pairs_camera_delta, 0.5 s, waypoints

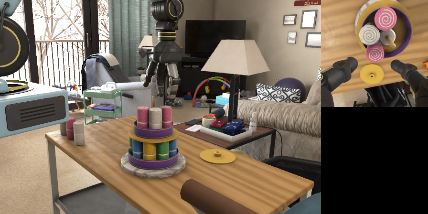R 20 -50 1021, -1 97 24, -38 -23 90, 60, tips 0 -43 175, 30 125 157, 0 41 178, -30 124 157. Camera 473, 1 -97 -24

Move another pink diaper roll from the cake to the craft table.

position x=-1 y=+56 z=+14 rotation rx=+0.0 ry=+0.0 rz=-0.1 grip=+1 thumb thumb_x=+0 thumb_y=-1 thumb_z=+0 index index_x=+0 index_y=-1 index_z=+0 middle middle_x=+0 middle_y=+0 middle_z=+0 ring ring_x=+0 ring_y=+0 ring_z=+0
